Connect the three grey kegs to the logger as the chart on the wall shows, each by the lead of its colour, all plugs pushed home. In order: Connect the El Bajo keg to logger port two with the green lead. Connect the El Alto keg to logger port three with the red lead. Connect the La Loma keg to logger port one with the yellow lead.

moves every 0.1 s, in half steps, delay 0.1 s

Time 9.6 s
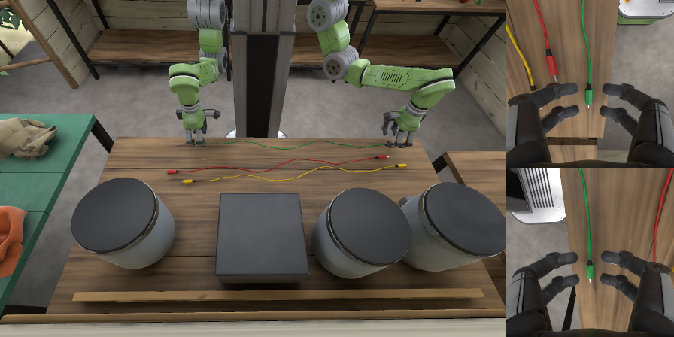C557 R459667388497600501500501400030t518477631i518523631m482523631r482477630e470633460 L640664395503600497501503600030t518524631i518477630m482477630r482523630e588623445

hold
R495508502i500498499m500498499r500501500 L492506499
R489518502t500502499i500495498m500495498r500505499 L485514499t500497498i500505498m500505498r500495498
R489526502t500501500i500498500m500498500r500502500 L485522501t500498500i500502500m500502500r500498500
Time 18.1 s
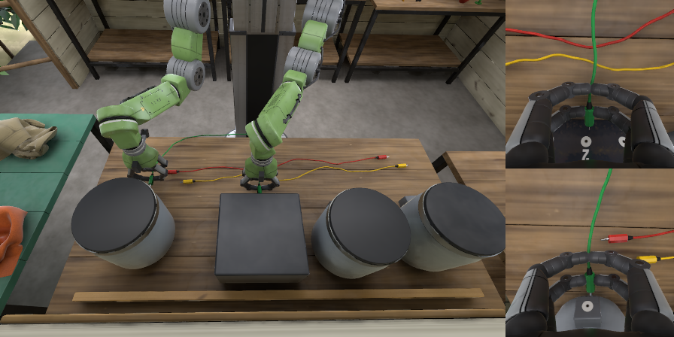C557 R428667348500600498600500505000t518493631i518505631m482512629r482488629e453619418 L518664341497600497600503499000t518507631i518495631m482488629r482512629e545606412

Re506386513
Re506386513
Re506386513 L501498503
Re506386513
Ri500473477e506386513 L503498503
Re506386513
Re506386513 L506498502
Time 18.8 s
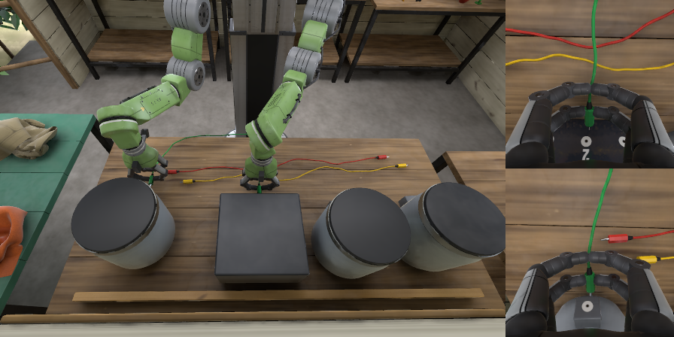C557 R428667348500600498600500505000t518493631i518505631m482512629r482488629e453619418 L518664341497600497600503499000t518507631i518495631m482488629r482512629e545606412

Re506386513
Re506386513
Re506386513 L501498503
Re506386513
Re506386513
hold
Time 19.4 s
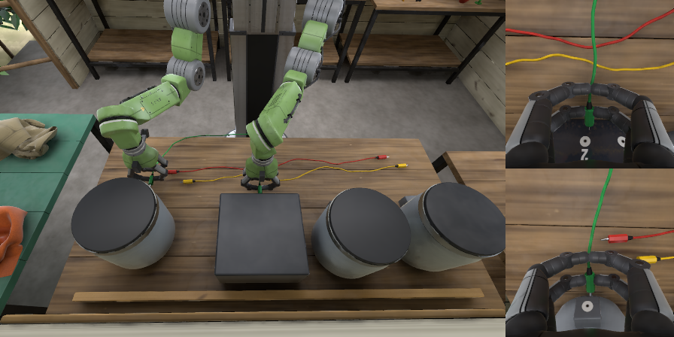C557 R428667348500600498600500505000t518493631i518505631m482512629r482488629e453619418 L518664341497600497600503499000t518507631i518495631m482488629r482512629e546606412

hold
hold
hold
hold
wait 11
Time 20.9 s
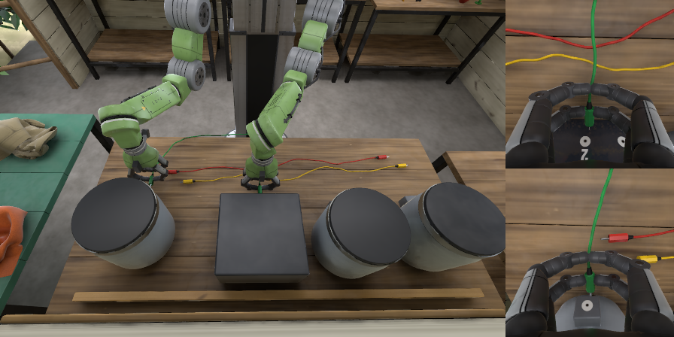C557 R428667348499600497600501505000t518493631i518505631m482512629r482488629e454619419 L518664341497600497600503499000t518507631i518495631m482488629r482512629e546606412

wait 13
R502498501 L500496500
R499498496 L499496496
R499498491500502500500 L499494491
R499498491 L497494490500502500500
R499500491 L497494490
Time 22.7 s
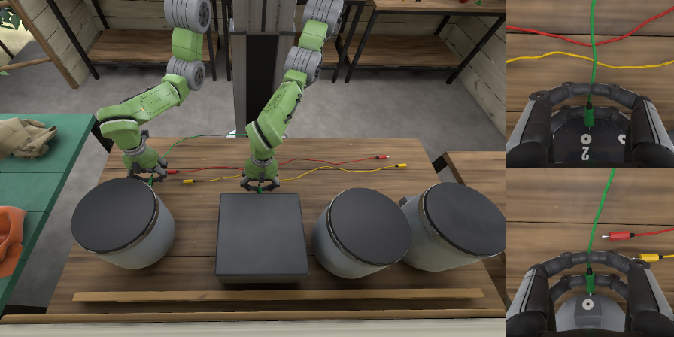C557 R428667347499600497600501505000t518493631i518505631m482512629r482488629e453618418 L518664340497600497600503499000t518507631i518495631m482488629r482512629e545605411

R499498491 L497494490498502499500
R499496491500502500500 L501496492
R501496492 L499492491499502502500
R502498490 L501494492
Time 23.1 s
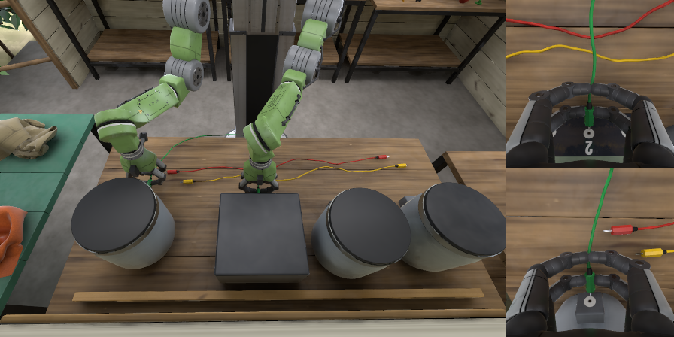C557 R427667345499600497600501504000t518493631i518505631m482512629r482488629e453617416 L517663337497600497600503498000t518507630i518495631m482488629r482512629e544603409

R502498490 L501496492
R501496492 L501498492
R503494492 L502496490
R503492491 L502494490
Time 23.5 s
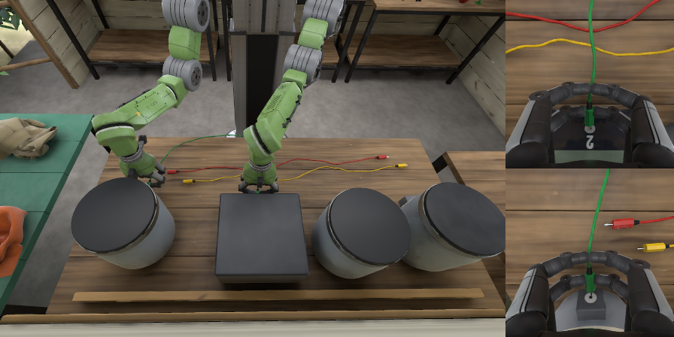C557 R427667342500600498600501503000t518493631i518505631m482512629r482488629e452615414 L517663335496600497600504497000t518507630i518495631m482488629r482512629e544601407

R505490487 L502494490m500525482
R504492482m500475482 L501496485
R503492480t500518485 L502498484
R503500499500500500500 L502500501500500500500
